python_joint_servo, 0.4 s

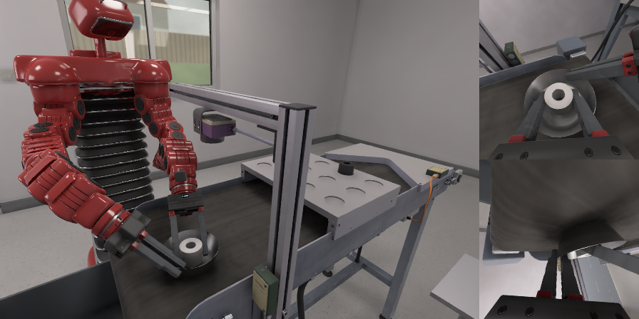R joints 22 29 -14 3 37 -20 -30, 864 -19 856, 56 59 -59, -55 79 27, 6. L joints 22 19 -26 16 -23 -25 170, 832 26 848, 75 -23 -62, -30 -96 0, 49. Torso joints 484. Camera 1246 -134 1235, -77 53 -35, 56 83 2
right.servo_j([0.390, 0.506, -0.240, 0.057, 0.641, -0.351, -0.515])
right.gripper.move(0.006)
left.servo_j([0.381, 0.332, -0.458, 0.276, -0.396, -0.442, 2.960])
left.gripper.move(0.049)
torso.move(0.484)

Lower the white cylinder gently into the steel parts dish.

right.servo_j([0.390, 0.505, -0.239, 0.057, 0.643, -0.351, -0.517])
left.servo_j([0.379, 0.332, -0.459, 0.277, -0.399, -0.444, 2.960])
left.gripper.move(0.064)
